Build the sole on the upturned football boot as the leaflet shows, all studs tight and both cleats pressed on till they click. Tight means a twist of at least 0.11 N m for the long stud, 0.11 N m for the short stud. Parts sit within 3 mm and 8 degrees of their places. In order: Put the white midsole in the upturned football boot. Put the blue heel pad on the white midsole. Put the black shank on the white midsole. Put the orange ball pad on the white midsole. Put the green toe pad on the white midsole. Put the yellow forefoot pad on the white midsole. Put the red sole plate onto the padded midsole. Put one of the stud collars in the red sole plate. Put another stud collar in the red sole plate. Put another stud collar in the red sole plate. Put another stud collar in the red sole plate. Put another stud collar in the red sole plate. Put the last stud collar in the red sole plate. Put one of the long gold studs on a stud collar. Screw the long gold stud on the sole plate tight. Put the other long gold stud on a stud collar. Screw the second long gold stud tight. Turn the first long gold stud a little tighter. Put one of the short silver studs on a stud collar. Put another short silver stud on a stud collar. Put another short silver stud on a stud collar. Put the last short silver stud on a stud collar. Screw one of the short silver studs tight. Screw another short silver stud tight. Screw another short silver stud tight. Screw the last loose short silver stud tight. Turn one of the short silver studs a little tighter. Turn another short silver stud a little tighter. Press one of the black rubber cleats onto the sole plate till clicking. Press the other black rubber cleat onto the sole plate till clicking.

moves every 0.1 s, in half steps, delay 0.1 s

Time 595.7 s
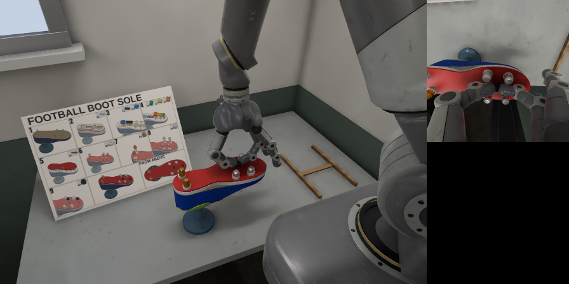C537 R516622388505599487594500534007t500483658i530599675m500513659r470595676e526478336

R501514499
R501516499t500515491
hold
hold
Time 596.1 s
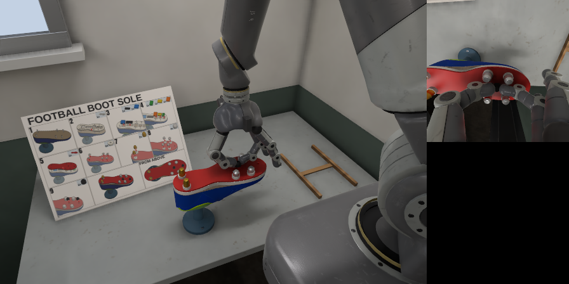C537 R516622388505599487594500534007t500482658i530599675m500513659r470595676e526478336

R500504497
R500492497
R501478499
R501470499
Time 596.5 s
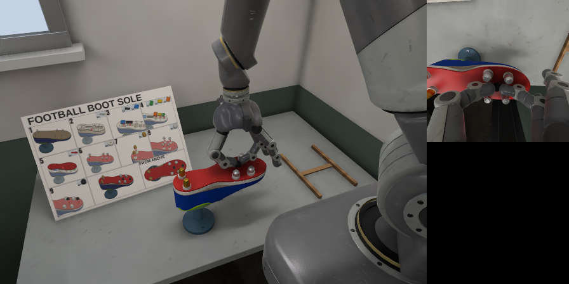C537 R516622388505599486594500534007t500482658i530599675m500513660r470595676e527478335

R500472500
R500478500
R500488500
hold
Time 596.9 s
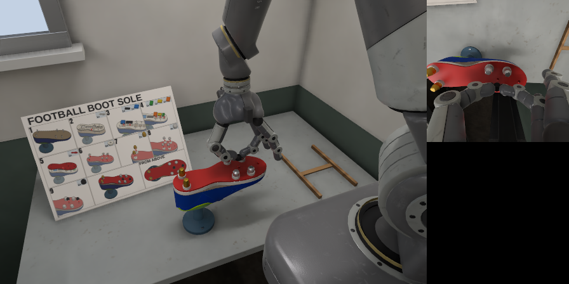C537 R516616388505599487594500534007t500482658i530599675m500513660r470595676e531475332

hold
hold
hold
R500508500508500503500
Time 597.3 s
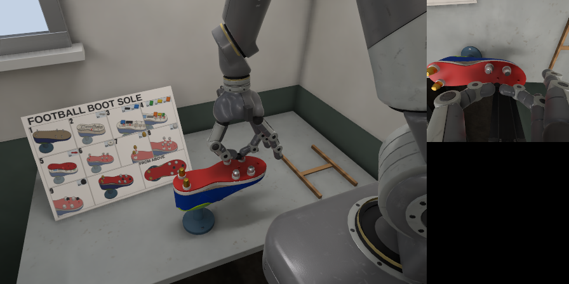C537 R516615388505599487594500534007t500482658i530599675m500513660r470595676e531475332

R499516499519500507500
R502520496522500507500
R502520496521500508500
R500518500
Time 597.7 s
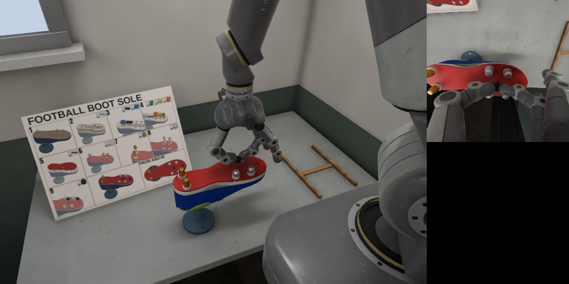C537 R516618388501600497594500535007t500482658i530599675m500513660r470595676e533473329

R500514500504500502500
R500510500
R501510501
R503510500
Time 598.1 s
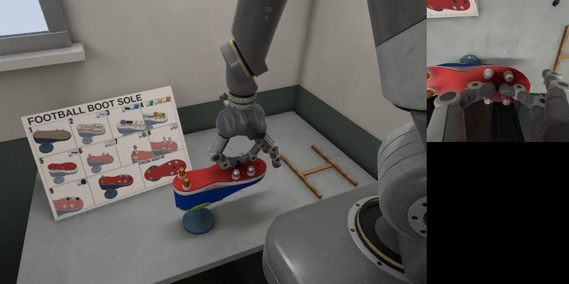C537 R516622388499600503594500535007t500482658i530599675m500513660r470595676e533473329

R503512500
hold
R501512499
hold
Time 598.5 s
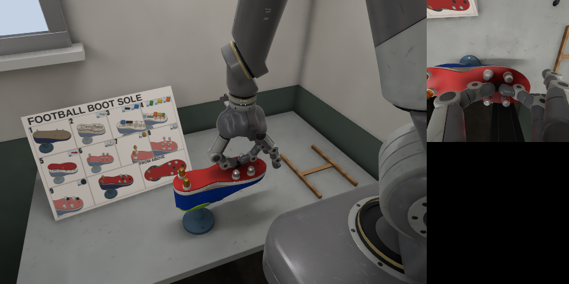C537 R516622388499600503594500535007t500482658i530599675m500512659r470595676e533473330

hold
R501514499
R501516499
hold
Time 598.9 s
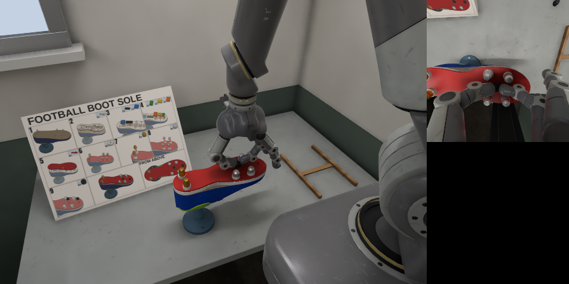C537 R516622388499600503594500535007t500482658i530599675m500512659r470595676e533474330

hold
R501504499m500477487
R503492497
R501480499
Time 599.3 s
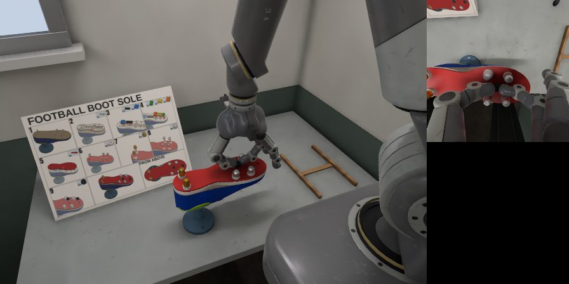C537 R516622388499600503594500535007t500482658i530599675m500512659r470595676e533474330

R500470500m500476484
R500472500
R500480500
hold
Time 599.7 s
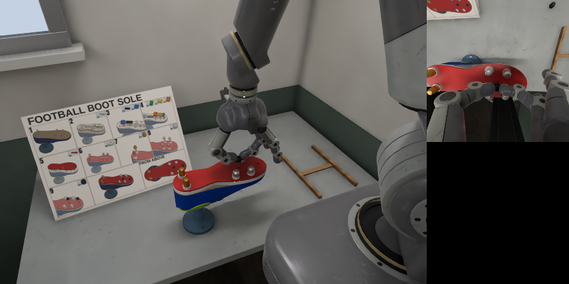C537 R516617388499600503594500534007t500482658i530599675m500513660r470595676e537471327

hold
R500500500
hold
hold
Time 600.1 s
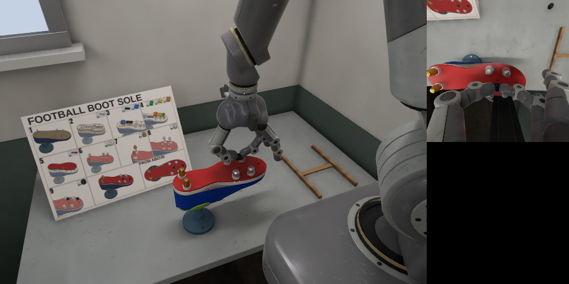C537 R516616388499600503594500535007t500482658i530599675m500513660r470595676e538471326

hold
R500510500
R503520500
R501524499
R501522499
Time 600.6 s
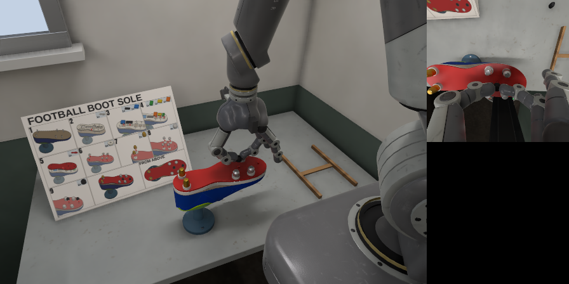C537 R516618388499600503594500535007t500482658i530599675m500513660r470595676e536472327

R501516499
R500510500
R500508500
R501508499
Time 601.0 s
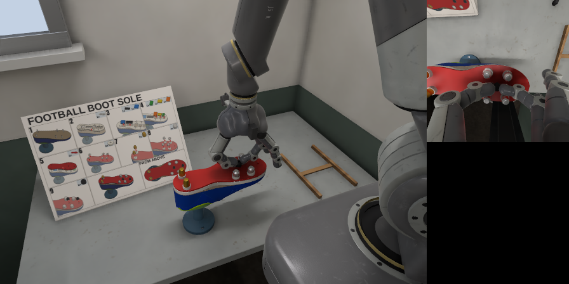C537 R516621388499600503594500535007t500482658i530599675m500513660r470595676e534473329

R501510499
R500510500
R499506501
hold
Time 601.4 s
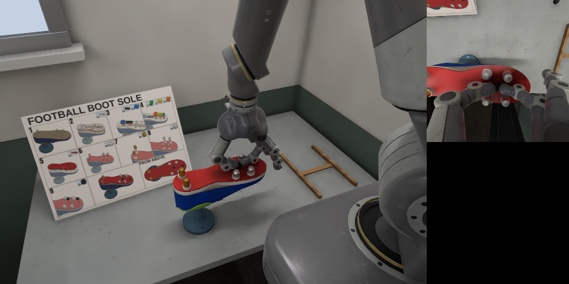C537 R517623388499600503594500534007t500482658i530599675m500513660r470595676e533474330

hold
R499500501
R500498500
Rt500515491m500476482
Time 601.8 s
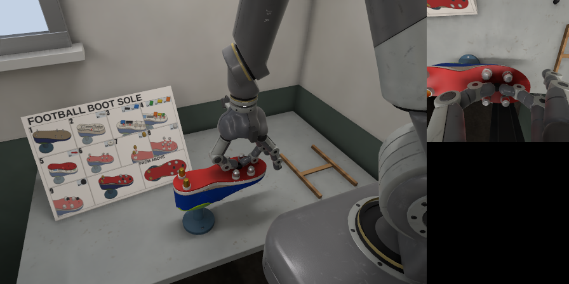C537 R517623388499600503594500534007t500482658i530599675m500513660r470595676e533474330

hold
R499498501
hold
Rt500511493m500481487
Rt500504498m500493496
Rt500499500m500501500
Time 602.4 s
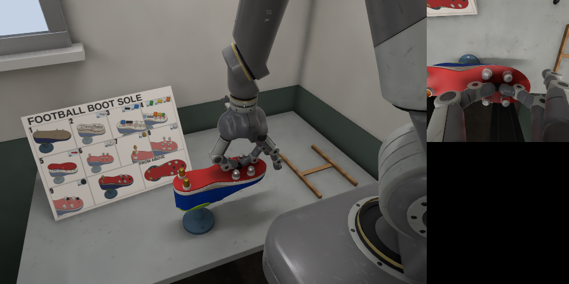C537 R517623388499600503594500535007t500482658i530599675m500513660r470595676e533474330

Rt500498500m500502500
Rt500496500m500504500
Rt500495500m500504500
Rt500494500i500512492m500508500r500514493
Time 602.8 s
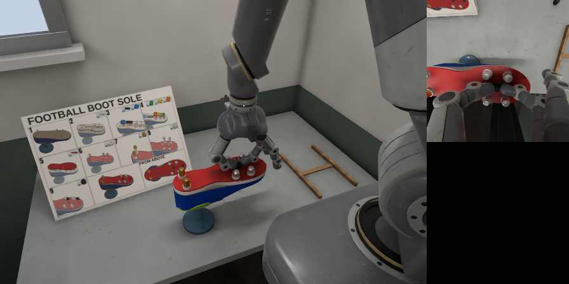C537 R516623388499600503594500535012t500480658i530599675m500515660r470595676e533474330

R501500499t500496500i500515491m500506500r500517491
Ri500516490r500517490
Ri500515489r500516489
Rr500513490
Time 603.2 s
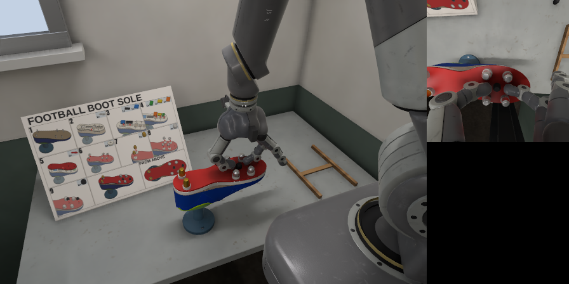C537 R517623388499600503594500535023t500476658i530615665m500522660r470612667e533474330

Rr500510492
Rt500501500i500505496
Rt500501500i500505496
hold
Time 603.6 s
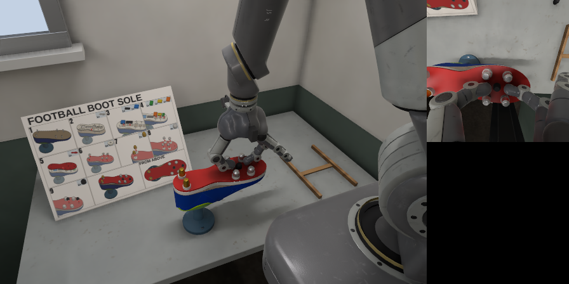C537 R517623388499600503594500535023t500476658i530622659m500522661r470624658e533474330

R500496500
R500482503
R504470510i500502498
R515470538
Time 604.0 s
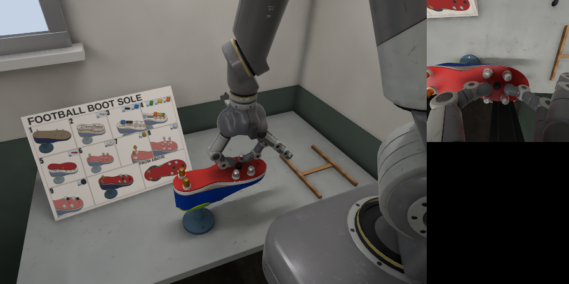C537 R516620388499600503594500535023t500476658i530623659m500522661r470624658e534473329

R523478568
R529490589i500503497
R530500596499500499500
R530512596
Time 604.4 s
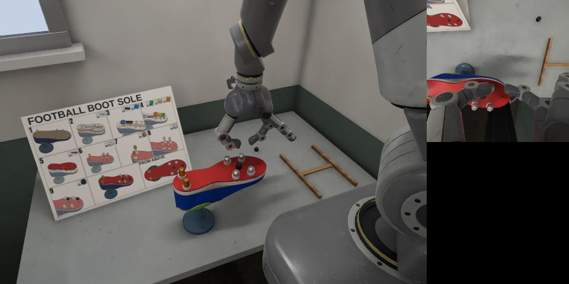C537 R522616404499600502594500535023t500476658i530623659m500522661r470624658e534474334

R530524596
R529538592500500500500
R525548585
R524556581500500500500
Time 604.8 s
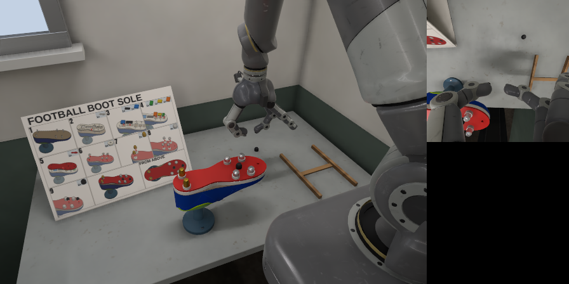C537 R528623424500600501594500535023t500476658i530622659m500522661r470624657e529483351

R523560579
R522566575e492566575
R525572569e496570571
R521574565501500501500
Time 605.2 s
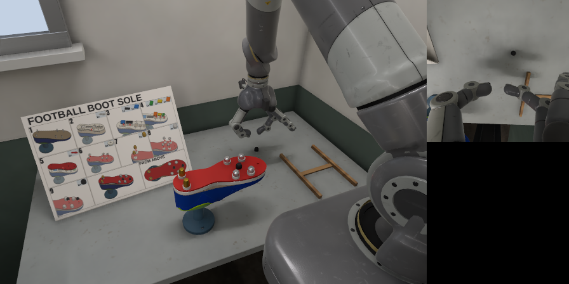C537 R533635439500600500594500535023t500476658i530622659m500522661r470624657e526497368

R519572563
R517564555
R512552543501500499500
R508534530
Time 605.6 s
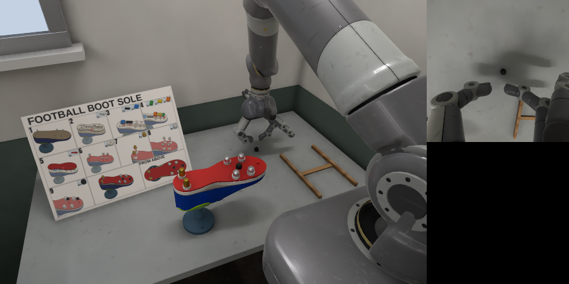C537 R537652454500600499594501535023t500476658i530622659m500522661r470624657e528513383

R506520519503500500500
hold
hold
hold
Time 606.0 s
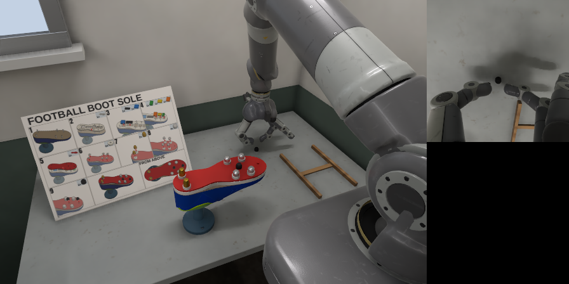C537 R539655458500600499594500535023t500476658i530622659m500522661r470624657e528519386

R500500500
hold
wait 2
R501512499
R504524499
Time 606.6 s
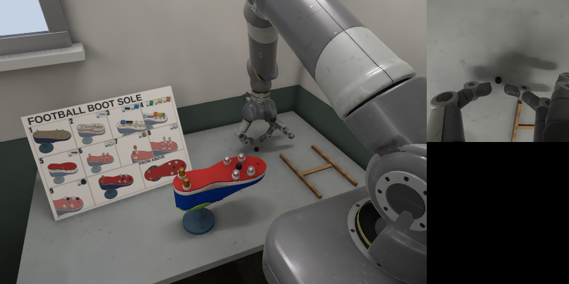C537 R539655458500600500594500535023t500476658i530622659m500522661r470624657e528519386

R504532499
R506530500
R506524500
R503516500
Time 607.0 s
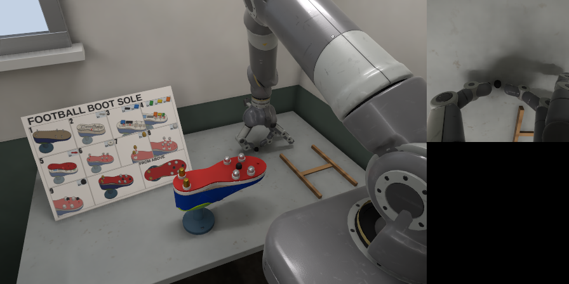C537 R539662457500600500594500535023t500476658i530622659m500522661r470624657e529523389

hold
hold
hold
R500500500t500505500i500502498m500494500
R499500501
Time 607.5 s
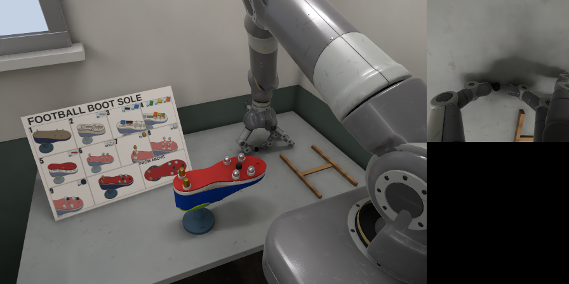C537 R540664457500600500594500535023t500476658i530622659m500522661r470624657e529524389

hold
Rt500504500i500503497m500494500
Rm500494500
Rt500504500m500494500
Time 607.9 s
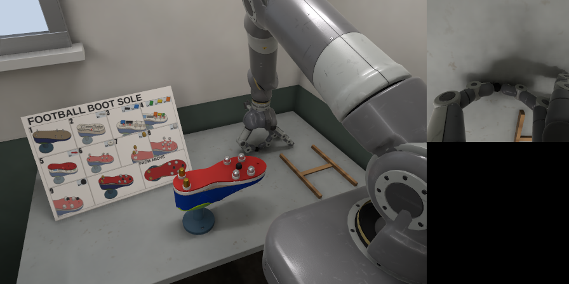C537 R539664458500600500594500535012t500481658i530621660m500516661r470624657e529524389

Rt500500499m500499499
Rt500505496i500502498m500490494r500497502
Rt500510493i500498501m500482488r500493506
Rt500515491i500494504m500477484r500493506
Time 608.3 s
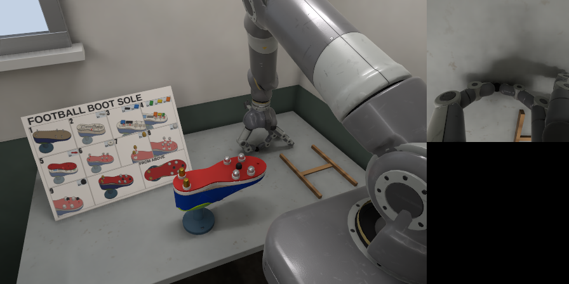C537 R540664458500600500594500535008t500482658i530621661m500513661r470623658e529524389

Ri500493505r500492506
Rt500516490i500495504m500475484r500492506
Ri500496503r500492506
Ri500496503r500492505
